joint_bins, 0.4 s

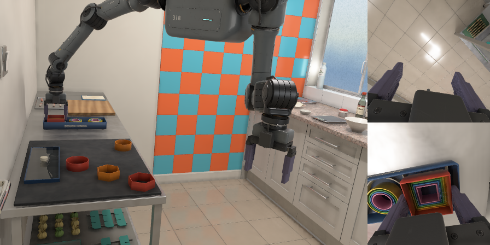R joints 5 77 -70 50 -26 23 18, 141 -757 54, 1 0 -100, 83 -55 1, 79. L joints -16 -4 29 122 14 -107 -43, 274 420 190, 0 0 -100, 0 -100 0, 94. Torso joints 667. Base. Camera 1080 726 524, -78 -57 -26, -61 79 9

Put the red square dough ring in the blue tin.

130 124 127 122 127 129 126 208 128 128 128 128 128 128 128 255 128 128 128 128
